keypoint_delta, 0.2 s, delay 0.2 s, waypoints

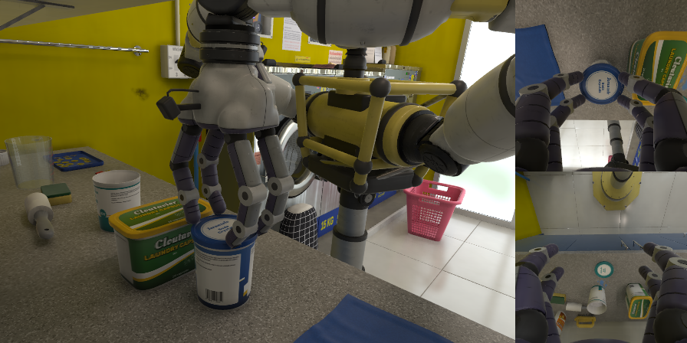R -59 131 988, 0 100 1, 73 0 -69, 184, tips 29 -105 235, 29 105 235, -29 105 235, -29 -105 235. L -41 233 508, 0 100 0, -72 0 69, 74, tips 30 49 234, 29 -51 235, -29 -50 234, -29 52 235. Camera 382, 1 29 96, 100 -4 0

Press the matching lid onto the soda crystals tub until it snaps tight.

R460560451519501480481499516t500511499i500482499m500482499r500518499 L500480500482500517519500482t500517501i500485500m500485500r500513500
